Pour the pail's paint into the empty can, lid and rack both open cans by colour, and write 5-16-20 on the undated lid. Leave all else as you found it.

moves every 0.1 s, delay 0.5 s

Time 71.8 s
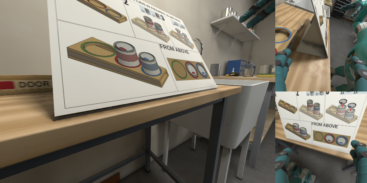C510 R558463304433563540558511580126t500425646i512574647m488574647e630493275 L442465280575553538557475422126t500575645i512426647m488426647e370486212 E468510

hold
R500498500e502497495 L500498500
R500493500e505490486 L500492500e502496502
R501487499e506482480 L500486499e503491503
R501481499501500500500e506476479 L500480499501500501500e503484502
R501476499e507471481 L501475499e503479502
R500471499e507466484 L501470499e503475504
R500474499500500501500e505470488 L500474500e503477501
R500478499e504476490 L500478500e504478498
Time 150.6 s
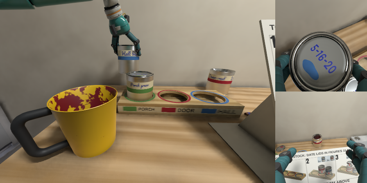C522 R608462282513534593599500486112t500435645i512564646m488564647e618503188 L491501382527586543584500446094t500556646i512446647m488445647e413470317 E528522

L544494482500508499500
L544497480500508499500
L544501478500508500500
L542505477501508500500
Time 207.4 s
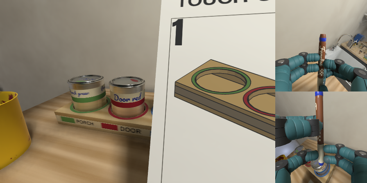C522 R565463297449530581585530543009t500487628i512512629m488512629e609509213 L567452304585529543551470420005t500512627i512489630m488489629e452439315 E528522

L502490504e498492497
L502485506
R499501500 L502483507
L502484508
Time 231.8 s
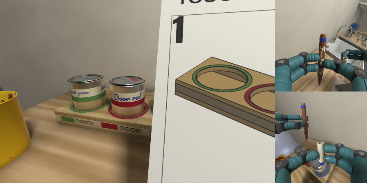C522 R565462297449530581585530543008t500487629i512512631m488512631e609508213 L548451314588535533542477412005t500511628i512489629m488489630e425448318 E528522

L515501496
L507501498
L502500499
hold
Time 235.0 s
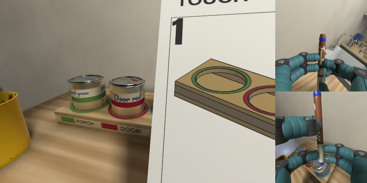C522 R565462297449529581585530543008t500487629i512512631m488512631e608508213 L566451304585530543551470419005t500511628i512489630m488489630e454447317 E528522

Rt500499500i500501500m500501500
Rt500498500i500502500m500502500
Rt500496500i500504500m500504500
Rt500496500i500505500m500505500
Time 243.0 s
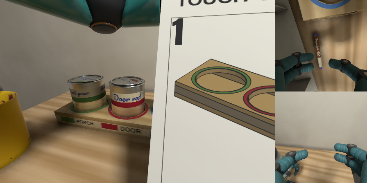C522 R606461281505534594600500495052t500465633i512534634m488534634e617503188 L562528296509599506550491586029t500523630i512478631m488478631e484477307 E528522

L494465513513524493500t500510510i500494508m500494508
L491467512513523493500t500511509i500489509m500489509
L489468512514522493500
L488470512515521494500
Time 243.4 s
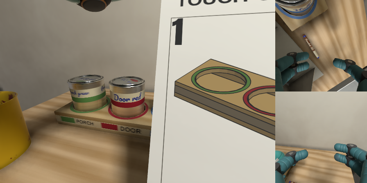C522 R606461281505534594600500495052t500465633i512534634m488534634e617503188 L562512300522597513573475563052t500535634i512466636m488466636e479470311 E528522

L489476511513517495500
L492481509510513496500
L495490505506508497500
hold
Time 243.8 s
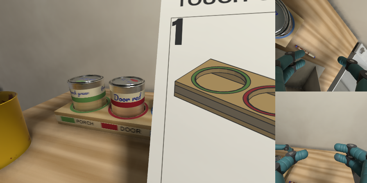C522 R606461281505534594600500495052t500465633i512534634m488534634e617503188 L559496306538590521586457527075t500547644i512455645m488455645e469462315 E528522

hold
hold
L500500500
hold
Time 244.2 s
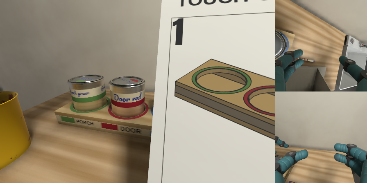C522 R606461281505534594600500495052t500465633i512534634m488534634e617503188 L555486310550582526586448498080t500549645i512452647m488452647e458458318 E528522

hold
hold
hold
hold
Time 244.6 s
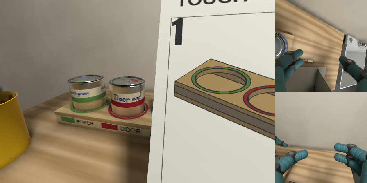C522 R606461281505534594600500495052t500465633i512534634m488534634e617503188 L555486310551582526585448497079t500549645i512452647m488452647e457459319 E528522

hold
hold
hold
hold
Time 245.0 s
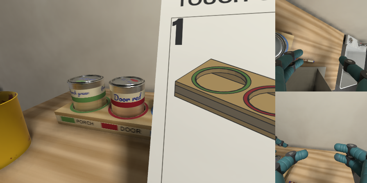C522 R606461281505534594600500495052t500465633i512534634m488534634e617503188 L555486310551582526585448497079t500549645i512452647m488452647e457459319 E528522

hold
hold
hold
hold
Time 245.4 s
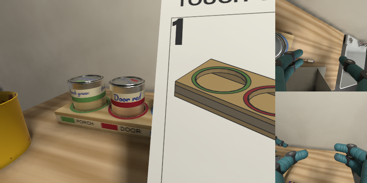C522 R606461281505534594600500495052t500465633i512534634m488534634e617503188 L555486310551582526585448497079t500549645i512452647m488452647e457459319 E528522

hold
hold
hold
hold
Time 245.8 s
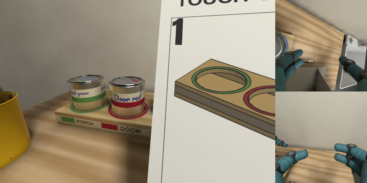C522 R606461281505534594600500495052t500465633i512534634m488534634e617503188 L555486310551582526585448497079t500549645i512452647m488452647e457459319 E528522

done
